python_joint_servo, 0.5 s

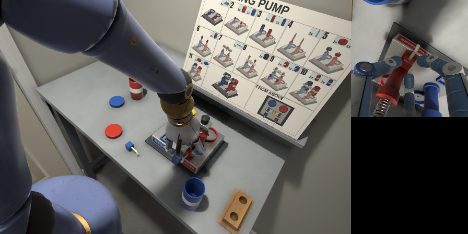R joints 17 9 5 129 -14 30 -84, 431 -109 93, 19 -15 -97, 12 98 -13, 29, tips 0 -22 147, 20 11 147, -20 11 146. Torso joints 530. Base. Camera 105 -231 589, 61 32 -73, 54 -84 8
arm.servo_j([0.304, 0.165, 0.095, 2.255, -0.251, 0.520, -1.474])
arm.gripper.move(0.029)
arm.move_thumb(0.000, -0.022, 0.147)
arm.move_index(0.020, 0.011, 0.147)
arm.move_middle(-0.020, 0.011, 0.146)
torso.move(0.530)
base.move(0.000, 0.000, 0.000)

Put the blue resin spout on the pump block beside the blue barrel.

arm.servo_j([0.307, 0.129, 0.099, 2.275, -0.238, 0.535, -1.486])
